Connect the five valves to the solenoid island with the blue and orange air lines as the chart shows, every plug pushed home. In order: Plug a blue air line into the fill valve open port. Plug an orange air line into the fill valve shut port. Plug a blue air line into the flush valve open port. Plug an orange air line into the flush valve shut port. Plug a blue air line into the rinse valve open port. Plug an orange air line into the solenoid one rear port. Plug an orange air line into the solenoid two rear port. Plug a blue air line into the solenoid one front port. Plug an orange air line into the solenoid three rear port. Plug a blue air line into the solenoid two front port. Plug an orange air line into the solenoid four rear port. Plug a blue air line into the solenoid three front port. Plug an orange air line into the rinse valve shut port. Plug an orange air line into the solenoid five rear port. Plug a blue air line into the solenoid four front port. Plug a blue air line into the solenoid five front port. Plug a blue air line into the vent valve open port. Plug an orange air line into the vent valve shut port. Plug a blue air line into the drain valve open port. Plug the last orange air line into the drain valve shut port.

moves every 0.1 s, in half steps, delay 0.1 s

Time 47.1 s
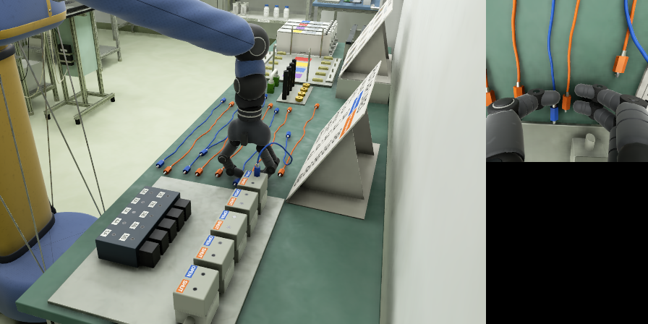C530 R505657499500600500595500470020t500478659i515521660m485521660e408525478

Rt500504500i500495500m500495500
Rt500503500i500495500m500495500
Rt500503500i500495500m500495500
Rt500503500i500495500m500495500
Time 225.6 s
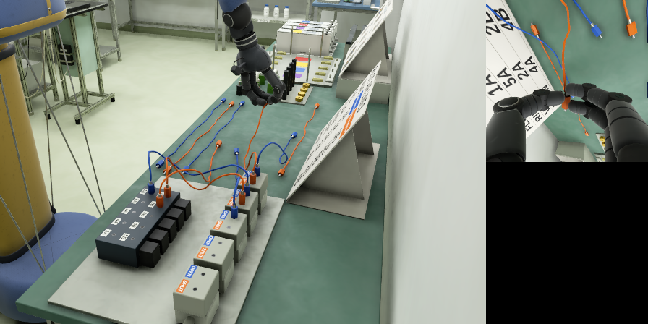C530 R518620544541591502442525578002t500485659i515506661m485513660e404502471

R451474435540566474500
R454476436546568475500t500518489i500484490m500485492e394552398
R455482438551568477500e391554409
R456486440556566477500t500519487i500483489m500484491e386558416
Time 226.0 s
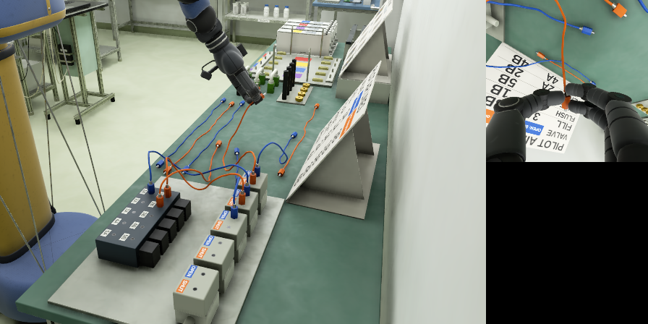C530 R509613529559580502491504600002t500485659i515506661m485513660e381511450

R459488441560564476500e383564427
R460490442563564477500e382566434
R459494445568562479500e385558444
R460494447571558480500
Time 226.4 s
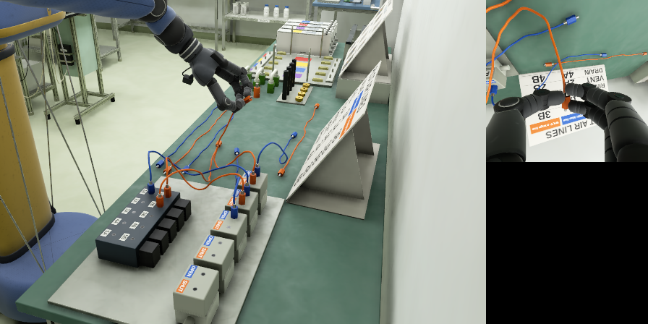C530 R500611517573568503535459585002t500485659i515506661m485513660e357523437

R460494444571556480500
R462494443574552480500
R460496444578548480500e397538474
R461496441578546480500
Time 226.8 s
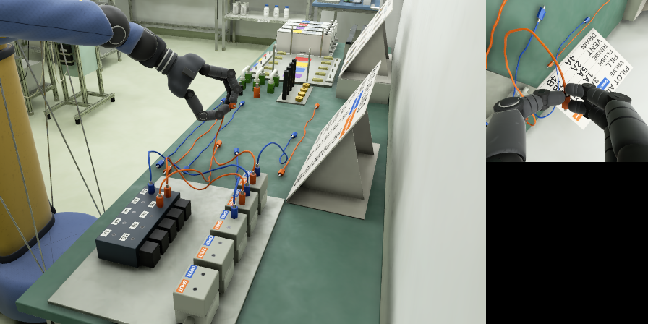C530 R492609505583556503552421532002t500485659i515506661m485513660e335532430

R460498442580544479500
R456500440581540481500
R456500435581536481500e414516488
R454500432580532479500e420510491
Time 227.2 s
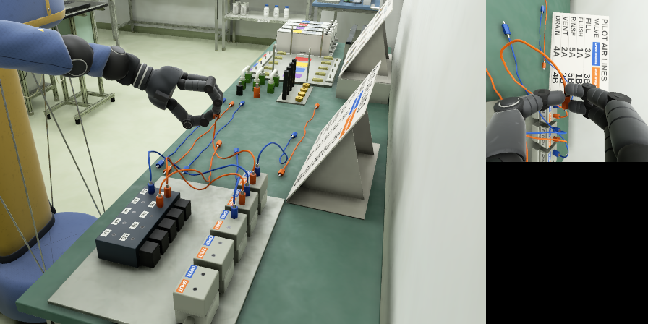C530 R483607492591542504540415466002t500485659i515506661m485513660e316536427

R452502428579528478500e424510494
R447504424577524479500e426506495
R444506419574520480500e432502496
R442508415569516481500e437498498
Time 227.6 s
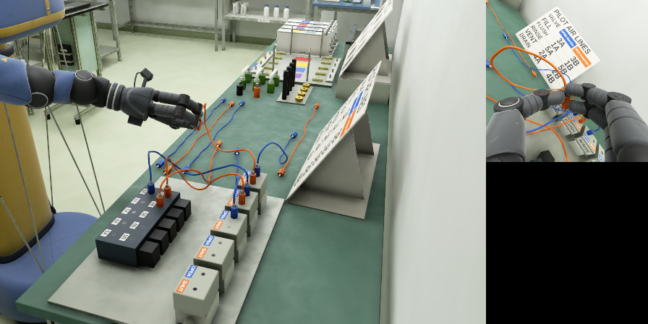C530 R473607476596526504518446418002t500485659i515506661m485513660e300536426

R439514408563512482500e444494498
R435520406555508484500
R436528403546506484500
R440534403535504485500
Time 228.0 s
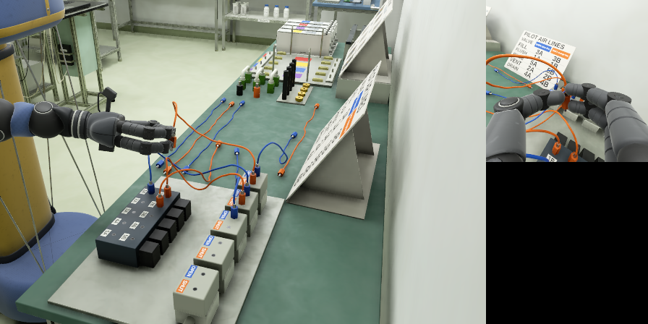C530 R460610457599513504506487401002t500485659i515506661m485513660e289534426

R452552412519502485500
R469566430507500487500
R496574463501500490500
R513568491499502494500e549562514
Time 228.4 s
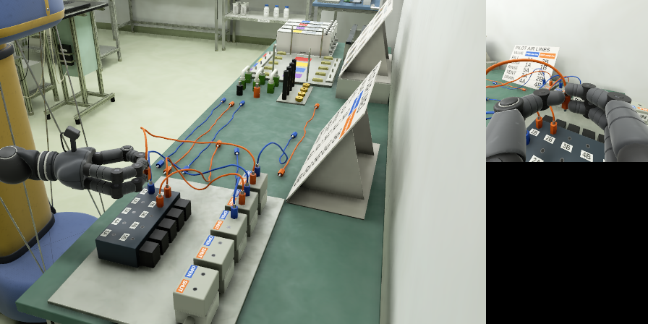C530 R451621439600503505505500400002t500485659i515506661m485513660e290542427

R515550503498502496500
R507530505
R502516504
R500508504
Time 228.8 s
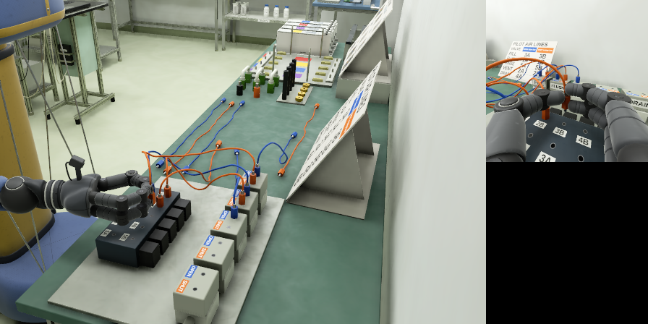C530 R454631439600501504504499400002t500485659i515506661m485513660e295548429

R499504503
hold
hold
hold
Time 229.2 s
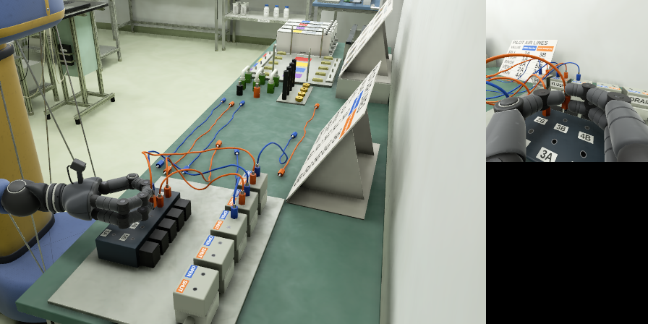C530 R454633439600501504504499400002t500485659i515506661m485513660e295549429

hold
hold
hold
hold
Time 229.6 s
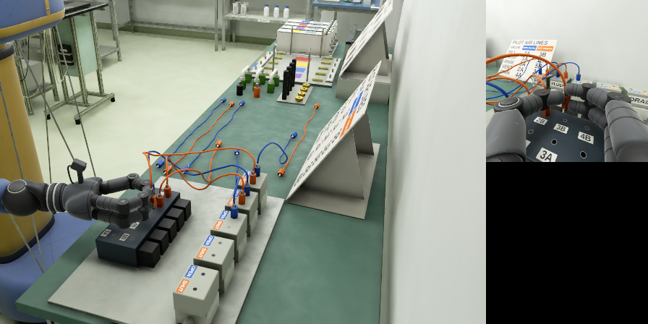C530 R454632439600501504504499400001t500485659i515504661m485513661e295549429

hold
hold
hold
hold
R492510502497500499500
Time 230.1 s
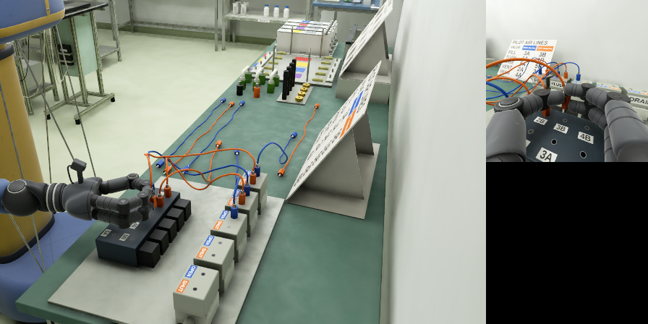C530 R454633439600501504504499400001t500485659i515504661m485513661e295549429

R485520501495500498500
R489516501495500498500
R501506502
R506504503
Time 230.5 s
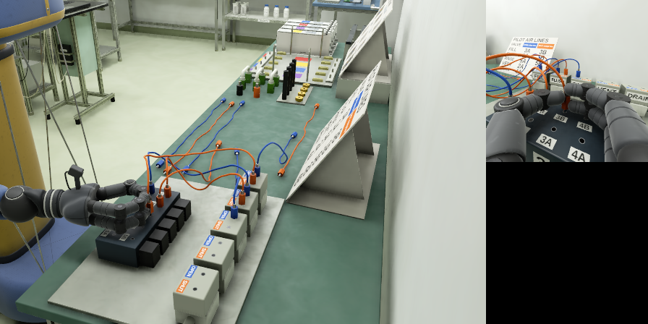C530 R453636439600500504504496400001t500485659i515504661m485513661e296551430

R506502503
R504504503
R502506504
R499508503
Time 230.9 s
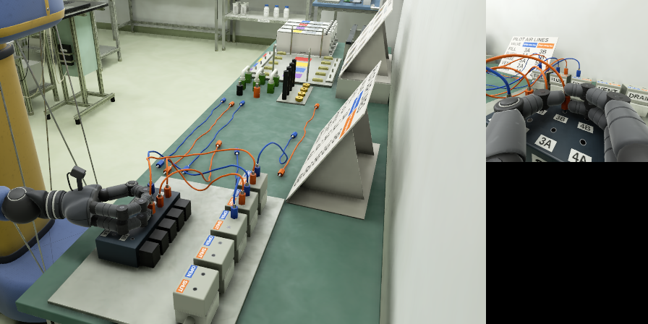C530 R453637439600500504504496400001t500485659i515504661m485513660e296552430

R499510503
hold
hold
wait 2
R499510503
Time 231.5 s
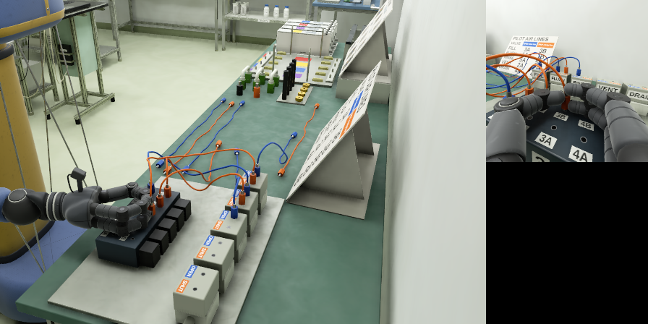C530 R453638439600500504504496400001t500485659i515504661m485513660e297553430

R498516501
R498520501
R498524501
hold
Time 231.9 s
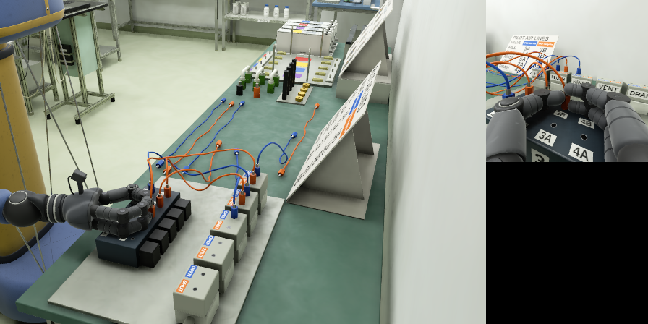C530 R453639439600501504504495400001t500485659i515504661m485512660e297553431

R500518500
R500512500
R498506501
R498502501
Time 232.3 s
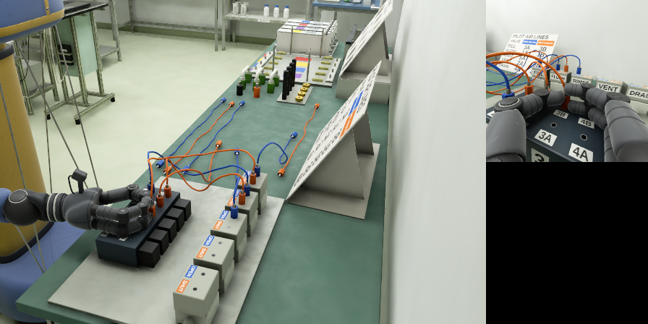C530 R453639439600501504504495400001t500485659i515504661m485512660e297553431

R498500501
hold
hold
R499498503t500517488i500488491m500487492
Rt500507494i500500496m500496496
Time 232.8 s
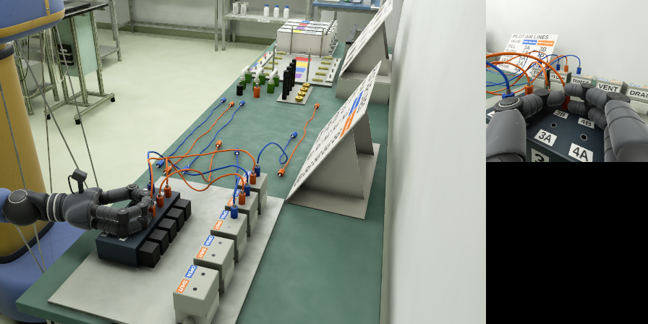C530 R453639439600501504504495400001t500485659i515504661m485512660e297553430

Rt500496499i500512499m500506499
R497496504t500491501i500516499m500510500
Rt500490502i500516500m500511501
R497498504t500493500i500509500m500509501
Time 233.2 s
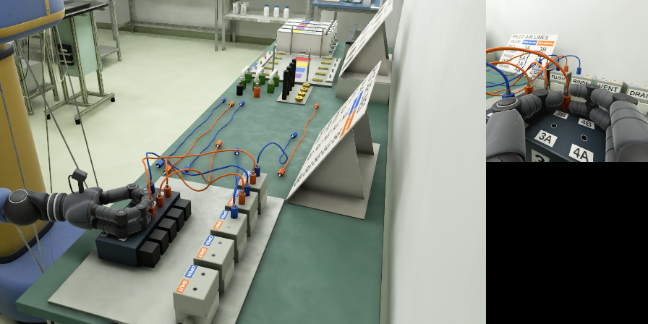C530 R453639439600501504504495400016t500479659i515517659m485519659e296553431

R496496505t500498499m500506501
R489494504m500504500
R476492502i500500501m500502500
R460486501m500500499e484484495
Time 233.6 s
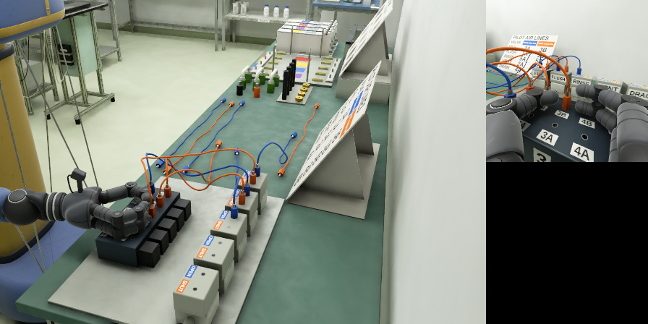C530 R452638439600501504504496400026t500475659i515523659m485526660e295552430

R440474503m500497500
R429462504499500503500
R442442515500500516500m500497500
R464422526497498529500
